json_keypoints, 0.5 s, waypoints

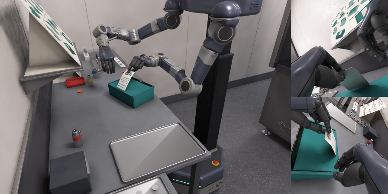R 522 -152 143, -5 5 -100, 11 99 5, 4, tips 15 37 124, 21 56 126, 4 57 125, -12 57 122, -27 59 109. L 450 -55 156, 81 27 -52, -46 -26 -85, 0, tips 15 -41 124, 17 -51 125, 6 -45 63, -10 -43 56, -22 -42 51. Base. Camera 784 904 570, -35 -79 -50, -91 42 -4
{"right": {"points": [527.9, -158.3, 263.2, 520.8, -163.7, 142.9, 523.6, -139.7, 144.1], "thumb": [14.6, 37.3, 124.3], "index": [20.6, 56.3, 125.5], "middle": [4.3, 56.6, 125.3], "ring": [-12.3, 57.1, 121.7], "little": [-27.3, 59.0, 109.2]}, "left": {"points": [352.1, -86.6, 218.0, 445.0, -57.3, 147.2, 454.1, -52.1, 164.2], "thumb": [15.3, -41.3, 123.7], "index": [16.6, -51.4, 125.0], "middle": [6.4, -45.5, 62.6], "ring": [-10.0, -42.9, 55.9], "little": [-21.9, -41.7, 51.0]}, "base": [0.0, 0.0, 0.000]}

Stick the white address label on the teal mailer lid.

{"right": {"points": [521.8, -130.0, 256.8, 514.8, -135.5, 136.6, 517.6, -111.2, 137.8], "thumb": [14.6, 37.1, 124.3], "index": [20.5, 56.5, 125.6], "middle": [4.3, 56.0, 125.4], "ring": [-12.3, 57.6, 121.7], "little": [-27.3, 59.5, 109.2]}, "left": {"points": [314.3, -98.6, 155.4, 414.5, -67.0, 96.4, 421.9, -62.4, 115.1], "thumb": [18.0, -53.4, 119.4], "index": [18.7, -39.3, 120.0], "middle": [6.3, -44.7, 63.2], "ring": [-10.3, -42.3, 56.0], "little": [-21.4, -41.4, 51.0]}, "base": [0.0, -0.1, 0.000]}
